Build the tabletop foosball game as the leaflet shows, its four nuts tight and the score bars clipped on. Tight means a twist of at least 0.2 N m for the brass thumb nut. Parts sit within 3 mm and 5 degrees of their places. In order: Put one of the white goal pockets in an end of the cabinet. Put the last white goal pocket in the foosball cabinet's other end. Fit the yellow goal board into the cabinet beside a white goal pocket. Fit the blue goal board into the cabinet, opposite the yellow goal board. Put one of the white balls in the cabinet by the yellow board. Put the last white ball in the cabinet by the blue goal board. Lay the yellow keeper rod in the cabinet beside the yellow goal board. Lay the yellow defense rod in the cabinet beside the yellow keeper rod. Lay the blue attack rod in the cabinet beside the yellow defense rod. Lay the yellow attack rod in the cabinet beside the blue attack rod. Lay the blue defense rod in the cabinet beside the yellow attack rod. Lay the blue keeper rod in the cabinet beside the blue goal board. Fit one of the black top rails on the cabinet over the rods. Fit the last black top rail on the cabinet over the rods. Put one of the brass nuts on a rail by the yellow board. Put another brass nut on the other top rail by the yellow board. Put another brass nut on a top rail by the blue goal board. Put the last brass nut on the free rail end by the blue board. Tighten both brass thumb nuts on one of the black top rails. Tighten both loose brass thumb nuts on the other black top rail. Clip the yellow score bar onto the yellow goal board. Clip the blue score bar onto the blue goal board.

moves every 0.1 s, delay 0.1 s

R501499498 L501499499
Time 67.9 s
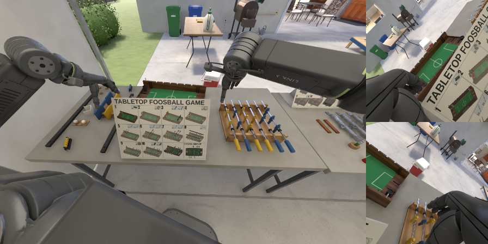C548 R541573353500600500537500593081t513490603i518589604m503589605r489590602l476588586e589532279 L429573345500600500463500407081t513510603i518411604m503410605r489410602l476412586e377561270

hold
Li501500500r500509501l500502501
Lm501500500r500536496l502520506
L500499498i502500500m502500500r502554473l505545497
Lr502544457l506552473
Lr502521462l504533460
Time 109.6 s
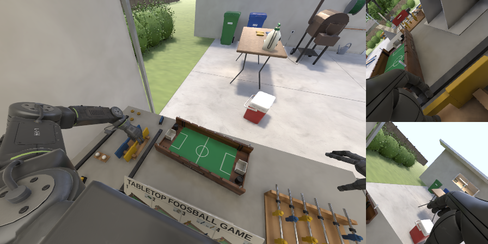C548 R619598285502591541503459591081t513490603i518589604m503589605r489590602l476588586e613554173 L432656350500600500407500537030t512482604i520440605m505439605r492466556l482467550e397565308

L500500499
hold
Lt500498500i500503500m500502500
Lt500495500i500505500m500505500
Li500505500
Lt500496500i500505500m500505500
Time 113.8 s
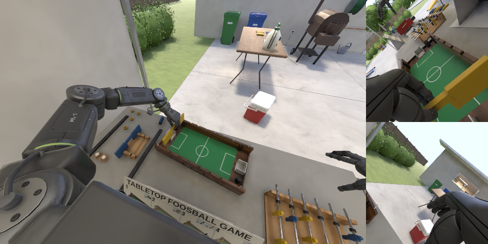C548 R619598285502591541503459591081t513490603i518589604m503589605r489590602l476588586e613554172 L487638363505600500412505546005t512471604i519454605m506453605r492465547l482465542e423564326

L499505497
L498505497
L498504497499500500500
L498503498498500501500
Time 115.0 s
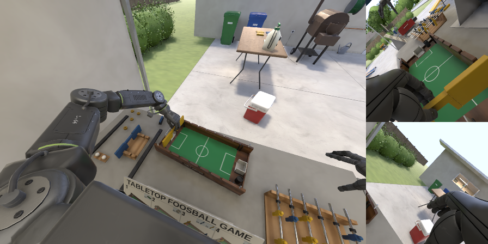C548 R619598285502591541503459591081t513490603i518589604m503589605r489590602l476588586e613554172 L487642363505600497411506545005t512471604i520454606m506453605r491464547l482465542e425566325

L500501498499500501500
L499501499
L498501499
L498501499500500500500
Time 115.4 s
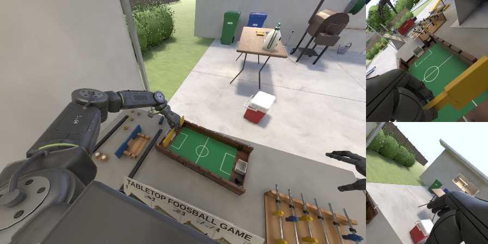C548 R619598285502591541503459591081t513490603i518589604m503589605r489590602l476588586e613554172 L487642363504600496411506545005t512471604i520454606m504453605r491464547l482465542e425567326

L498500499
hold
hold
L498500499500500499500
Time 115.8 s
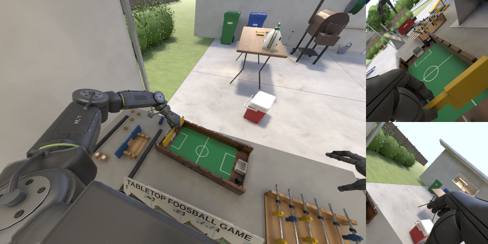C548 R619598285502591541503459591081t513490603i518589604m503589605r489590602l476588586e613554172 L487642363504600496411506546005t512471604i520454606m504453605r491464547l482465542e425567326

L498502500500500498500
L498508500
L498515499
L499520499e510510501
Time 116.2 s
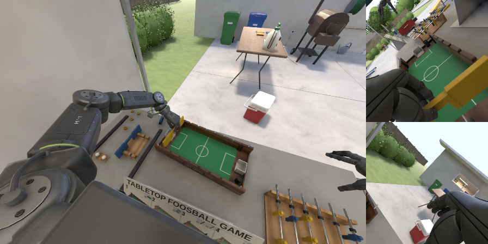C548 R619598285502591541503459591081t513490603i518589604m503589605r489590602l476588586e613554172 L487643363506600496411507546005t512471604i520454606m504453605r491464547l482465542e425568326

L499521499
L500520499
L500518499
L500515499
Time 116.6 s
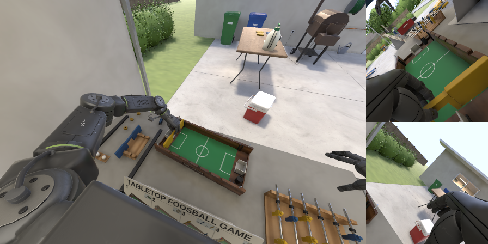C548 R619598285502591541503459591081t513490603i518589604m503589605r489590602l476588586e613554172 L487650363506600495411508546005t512471604i520454606m504453605r491464547l482465542e428571326

L500513500e506514498
hold
hold
hold
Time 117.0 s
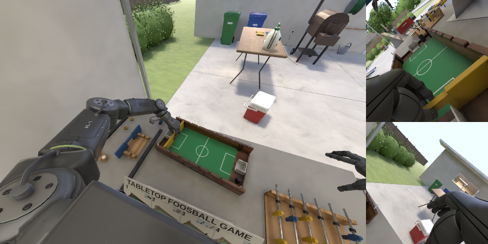C548 R619598285502591541503459591081t513490603i518589604m503589605r489590602l476588586e613554172 L487655363506600495411507546005t512471604i520454606m504453605r491464547l482465542e430575325

L499500499
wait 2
Lt502492497i499504498m500504498
L499499499t501500500i500501500m500501500
Lt500501500i500499500m500499500
L499497499t500501500i500498500m500498500
L498495499t500502500i500498500m500498500
L498490500t500502500i500497500m500497500
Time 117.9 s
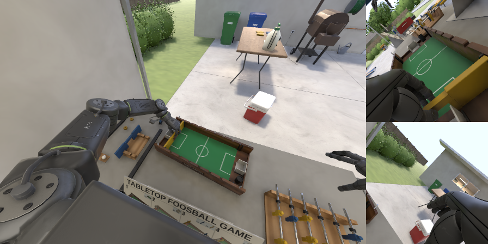C548 R619598285502591541503459591081t513490603i518589604m503589605r489590602l476588586e613554173 L487655363506600496411507546009t512473605i520452606m504452605r491464547l482465542e430575325

L498482500t500507500i500490500m500492500r500501503l500501503
L498471500501500501500t500509500i500488500m501489500l500501502
L491453500501500502500t500506500r500502506l501502505
L479439499502499503500r500500504l501502503e468463495
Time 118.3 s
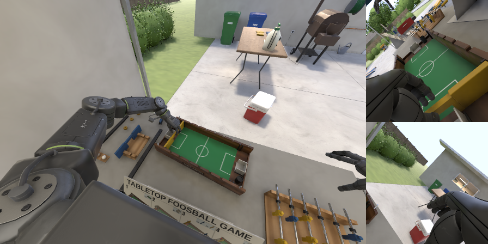C548 R619598285502591541503459591081t513490603i518589604m503589605r489590602l476588586e613554172 L487650363506600496411507546023t512479605i520444606m504444605r491465549l481465544e428573325

L458443495r500500503l501501504e456463486
L438457489501497502500r500500502l500500503
L422476486500497502500l500500501
L413488485500496502500r500500501l500500501
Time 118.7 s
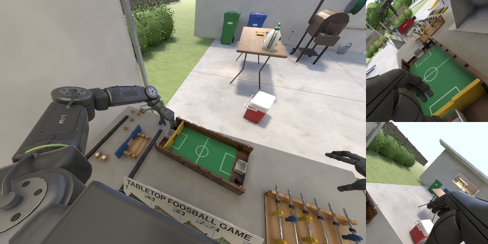C548 R619598285501591541503459591081t513490603i518589604m503589605r489590602l476588586e613554173 L476633363503600499410503544030t512482605i520439606m505439606r491465553l482467549e414561322

L410496486500496501500r500500501
L409500486500496501500
L411504488500497501500
L415507489500497502500r500501501
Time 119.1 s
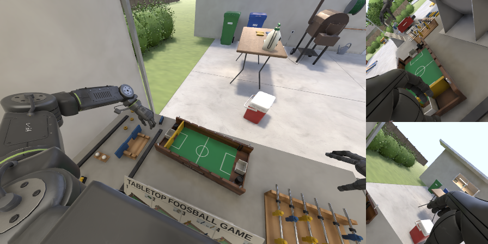C548 R619598285502591541503459591081t513490603i518589604m503589605r489590602l476588586e613554173 L448630359502600500408502540030t512482605i520439606m505439606r491466555l482467550e398559309

L427516492e487500485
L442525494500498502500
L461531496
L477531498500499501500
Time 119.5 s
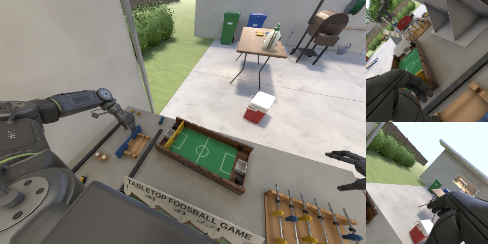C548 R619598285502591541503459591081t513490603i518589604m503589605r489590602l476588586e614554173 L424634356501600500407501538030t512482605i520439606m505439606r491467556l482467550e392559303

L489522498
hold
hold
hold
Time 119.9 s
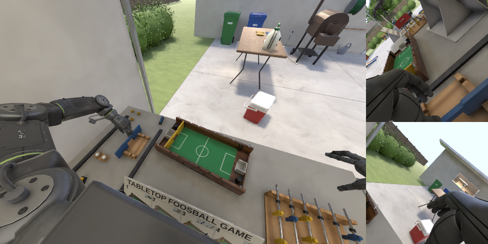C548 R619598285502591541503459591081t513490603i518589604m503589605r489590602l476588586e614554173 L418643355500600499407501537030t512482605i520439606m505439606r491467556l482467550e393562304

L500500499
hold
L500505500
L499515499
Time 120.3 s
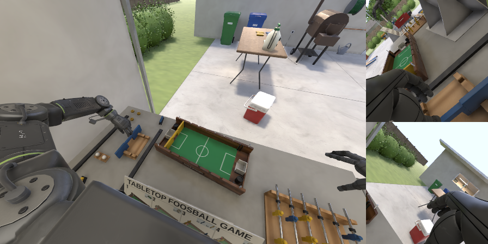C548 R619598285502591541503459591081t513490603i518589604m503589605r489590602l476588586e614554173 L418643356500600500407500537030t512482605i520439606m505439606r491467556l482467550e393562304

L498525499
L497531499
L498531499
L499527500
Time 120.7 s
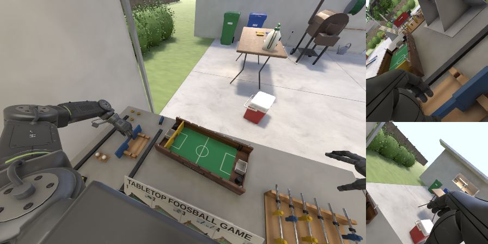C548 R619598285502591541503459591081t513490603i518589604m503589605r489590602l476588586e614554173 L417651356500600499407500537030t512482605i520439606m505439606r491467556l482467550e396565306

L500519500
L500510500
L500504499
hold
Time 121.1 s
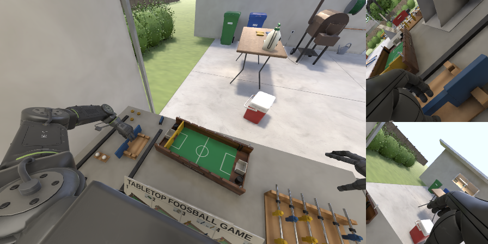C548 R619598285502591541503459591081t513490603i518589604m503589605r489590602l476588586e613554173 L417657356500600499407500537030t512482605i520439606m505439606r491467556l482467550e399570308

L500500499
hold
Lt501496500i500505500m500503500
Lt501494500i500507500m500506500
Li500507500
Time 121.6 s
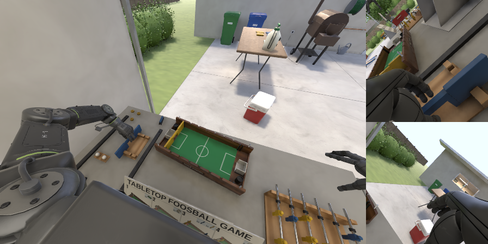C548 R619598285502591541503459591081t513490603i518589604m503589605r489590602l476588586e613554173 L417657356500600500407500537027t512480605i520441606m505441606r491467556l482467550e399570308

Lt500495500i500507500m500506500
Lt500496500i500507500m500506500
Lt500495500i500507500m500506500
Lt500495500i499507500m500506500
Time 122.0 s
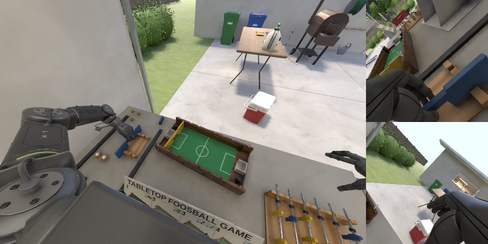C548 R619598285502591541503459591081t513490603i518589604m503589605r489590602l476588586e613554173 L417657356500600500407500537012t513474605i520450606m505448606r491467556l482467550e399570308

Lt500495499i499507499m500506499
L500499499t500500499i499502499m500506500
L500497499t500495499i499505498m500502499
L500493499t501488497i499507498m500503498r500499499l500500499
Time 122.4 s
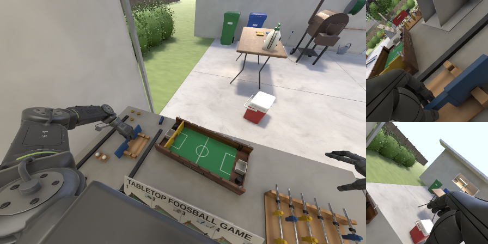C548 R619598285502591541503459591081t513490603i518589604m503589605r489590602l476588586e613554173 L417657356500600500407500537008t513474605i520454606m505454606r491467556l482467550e399570308

L499482500t502481494i498509497m500505496r500500497l501500498
L500468500t502480493i498510496m500507496e488481492
L505448499i497512496r500500498l501499498e481472485
L513435496r500500498l501500498e477469479
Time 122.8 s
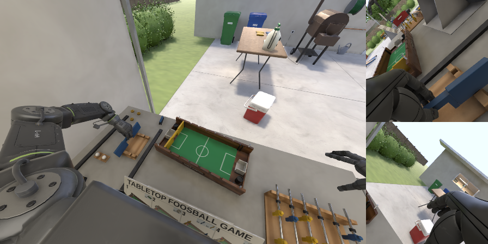C548 R619598285502591541503459591081t513490603i518589604m503589605r489590602l476588586e614554173 L417651356500600500407500537005t513472605i521454606m506454605r491466553l482467548e397567307

L531436491500501500500i497511496m499508496r500500498l500500498e479474478
L549448486e486482485
L565467483499502500500i497510496r500500498l500500498
L574483481499502499500
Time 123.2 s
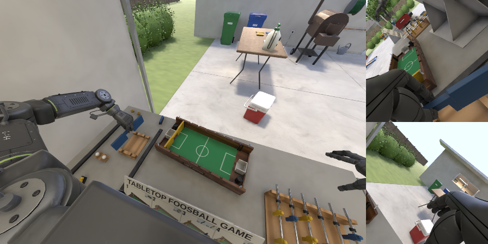C548 R619598285502591541503459591081t513490603i518589604m503589605r489590602l476588586e614554173 L428632354499600500407499537005t512472605i521455606m506453605r492467551l482467546e390558301

L579494479499502499500
L582498478500502499500t503481493r500499498l500499499
L583500477500502499500
L583500477500502499500e526500529
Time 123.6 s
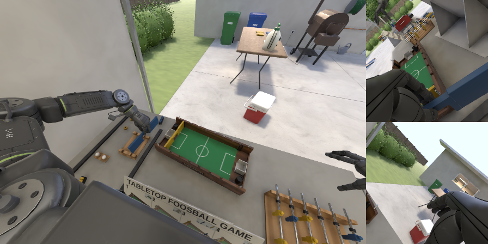C548 R619598285502591541503459591081t513490603i518589604m503589605r489590602l476588586e614554173 L453629347499600500408499540005t512472605i520455606m506453605r492466549l482466544e392558303

L582500478500502499500
L581499478500502499500t504481493r500499499l500499499
L581498478500502499500
L581497476500502499500e547501534
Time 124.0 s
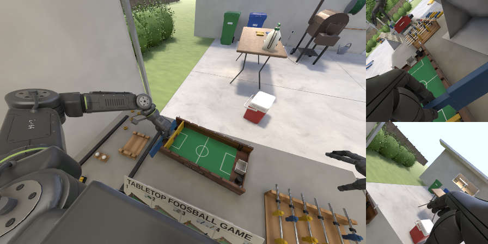C548 R619598285502591541503459591081t513490603i518589604m503589605r489590602l476588586e613554173 L479629341499600500409499542005t512472605i520455606m506453605r492465548l482465543e401558313

L582495476500502499500e554499534
L583493475500502499500e561495533
L583494477500502499500r500499499e567496530
L583495478500502498500e569497525
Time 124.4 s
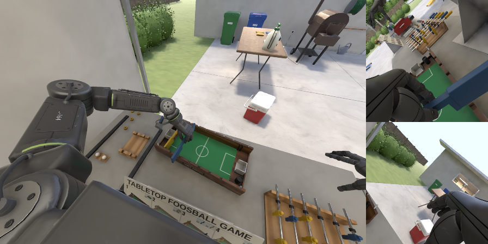C548 R619598285502591541503459591081t513490603i518589604m503589605r489590602l476588586e613554173 L505628334499600500410499544005t513472605i520455606m506453605r492465548l482465543e418558324

L583494478500502498500e574498520
L583493478500502499500
L583494478500502499500
L583496478500502499500e579506501
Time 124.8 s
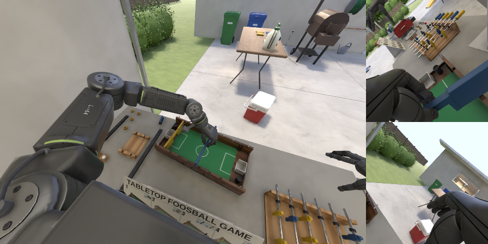C548 R619598285502591541503459591081t513490603i518589604m503589605r489590602l476588586e613554173 L532626327499600500411499546005t513472605i520455606m506453605r492464547l482465543e441556331

L582498479e580508495
Re502501501 L578501481500502499500e576510488
L567514482e568518484
L552526484
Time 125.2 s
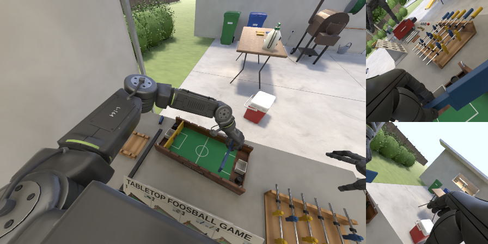C548 R619598285502591541503459591081t513490603i518589604m503589605r489590602l476588586e613554172 L557626321499600499412499548005t513472605i520455606m506453605r492464547l482465543e466558330

L534534489
L518532494501500498500
L507522497
hold
